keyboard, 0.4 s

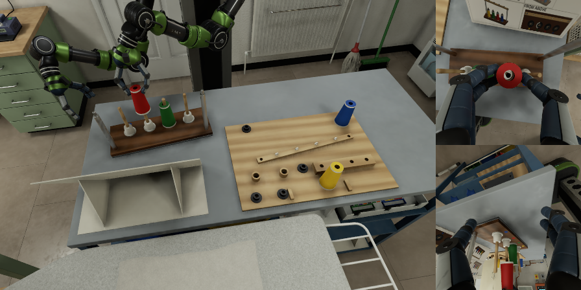R -569 718 757, 41 91 -6, 12 0 99, 110, tips 0 -65 146, 12 62 147, -12 63 147. L -307 597 698, 11 88 -47, -97 0 -22, 33, tips 0 27 145, 12 -23 146, -12 -23 146. Base. Camera 813, -3 80 60, 100 4 0

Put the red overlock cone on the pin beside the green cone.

L> f39 s1 x15
